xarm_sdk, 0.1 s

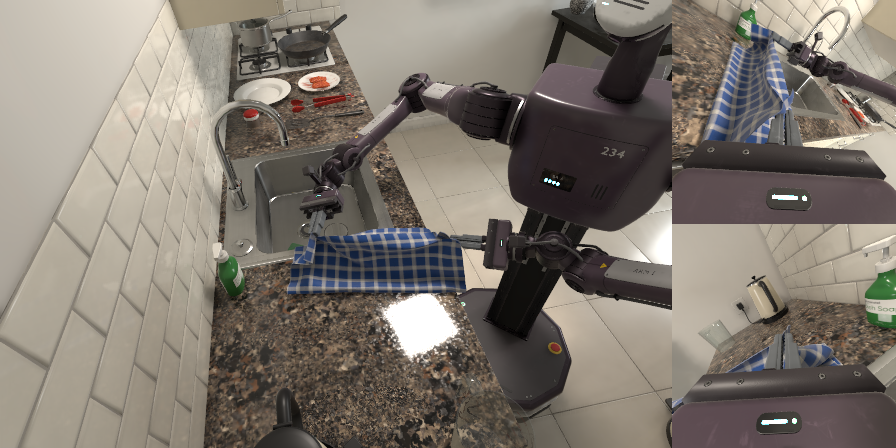R 425 -496 1033, 91 41 -7, 36 -86 -36, 3. L 260 -186 1020, 17 -96 -24, -82 -27 51, 2. Camera 884 -22 1733, -53 -45 -72, -58 81 -9
right.set_servo_cartesian([424.8, -496.2, 1033.0, -101.6, -68.4, -55.1])
right.set_gripper_position(22)
left.set_servo_cartesian([260.4, -186.4, 1019.7, 115.0, -55.8, -10.9])
left.set_gripper_position(14)

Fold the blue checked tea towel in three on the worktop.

right.set_servo_cartesian([410.4, -506.7, 1017.5, -92.0, -68.2, -63.9])
right.set_gripper_position(44)
left.set_servo_cartesian([246.1, -195.3, 1006.0, 118.4, -63.4, -19.3])
left.set_gripper_position(0)
